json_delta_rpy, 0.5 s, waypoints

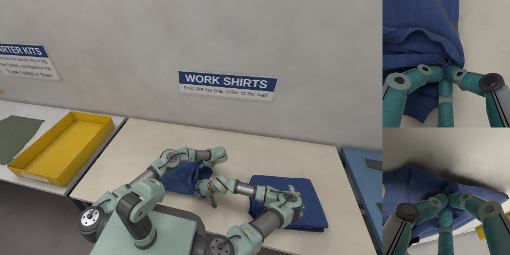R 420 -60 53, 20 55 -81, -20 83 52, 3, tips 0 -6 148, 9 6 148, -10 5 147. L 620 -53 52, 35 42 -84, 77 38 51, 3, tips 0 9 146, 9 -7 145, -8 -5 148. Base. Camera -145 -215 1045, 72 22 -66, 25 -97 -4

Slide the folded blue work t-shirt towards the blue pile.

{"right": {"position": {"x": -0.4, "y": -2.1, "z": 4.1}, "grip": 0.45, "thumb": {"thumb_x": 0.0, "thumb_y": -33.4, "thumb_z": -1.7}, "index": {"index_x": 25.2, "index_y": 13.1, "index_z": -1.5}, "middle": {"middle_x": -24.1, "middle_y": 15.3, "middle_z": -0.7}}, "left": {"position": {"x": 0.8, "y": -1.8, "z": 3.7}, "grip": 0.45, "thumb": {"thumb_x": 0.0, "thumb_y": 30.4, "thumb_z": 0.1}, "index": {"index_x": 25.0, "index_y": -12.7, "index_z": 1.7}, "middle": {"middle_x": -26.2, "middle_y": -14.6, "middle_z": -1.1}}, "base": {"forward": 0.0, "left": -0.2, "turn_left": 0.0}}
